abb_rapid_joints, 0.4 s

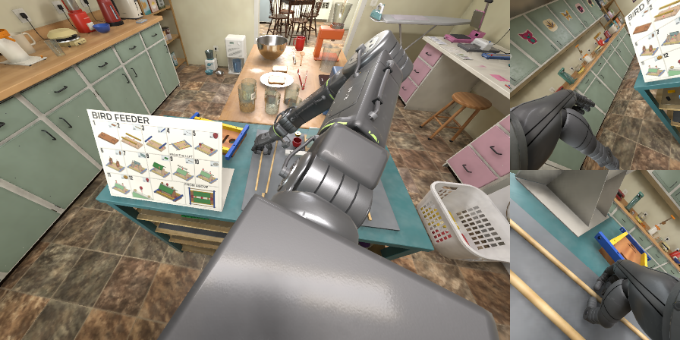R joints 15 106 -69 98 3 20 75, 323 -528 7, 0 0 -100, 93 37 0, 5, tips 14 26 91, 15 52 91, 5 36 62, -8 34 56, -18 33 50. L joints 92 62 -96 125 43 -56 64, 532 172 192, 25 -7 -97, -93 25 -26, 81, tips 13 10 103, 18 -89 104, 3 -90 105, -11 -90 102, -24 -88 86. Torso joints 753. Base. Head -60 52. Camera 90 -65 557, 31 -53 -79, -87 -50 0
T_ROB_R: MoveAbsJ [15.3,106.0,-69.1,98.2,2.8,19.7,75.1], vmax, fine, tool0;
T_ROB_R: g_MoveTo 5.2;
T_ROB_R: Set_thumb [14.2,26.4,90.7];
T_ROB_R: Set_index [15.0,52.1,91.4];
T_ROB_R: Set_middle [5.2,36.4,62.2];
T_ROB_R: Set_ring [-8.2,33.7,55.6];
T_ROB_R: Set_little [-18.0,32.7,50.4];
T_ROB_L: MoveAbsJ [92.3,61.5,-95.8,124.7,43.3,-55.7,64.2], vmax, fine, tool0;
T_ROB_L: g_MoveTo 80.6;
T_ROB_L: Set_thumb [12.7,10.3,103.3];
T_ROB_L: Set_index [17.7,-89.0,104.2];
T_ROB_L: Set_middle [3.3,-89.5,105.2];
T_ROB_L: Set_ring [-10.5,-90.1,102.1];
T_ROB_L: Set_little [-23.7,-87.9,85.7];
Set_torso [753.4];
Set_base [0.0,0.0,0.0];
Set_head [-59.9,52.0];

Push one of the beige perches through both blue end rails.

T_ROB_R: MoveAbsJ [15.1,105.8,-69.0,98.1,2.7,19.6,75.2], vmax, fine, tool0;
T_ROB_R: g_MoveTo 0.0;
T_ROB_R: Set_thumb [14.2,29.5,90.5];
T_ROB_R: Set_index [15.4,45.0,92.2];
T_ROB_R: Set_middle [5.1,37.3,62.4];
T_ROB_R: Set_ring [-9.1,33.7,55.7];
T_ROB_R: Set_little [-17.8,32.7,50.1];
T_ROB_L: MoveAbsJ [92.3,61.5,-95.7,124.7,43.3,-55.7,64.2], vmax, fine, tool0;
Set_base [0.2,0.0,0.0];
Set_head [-59.8,52.0];
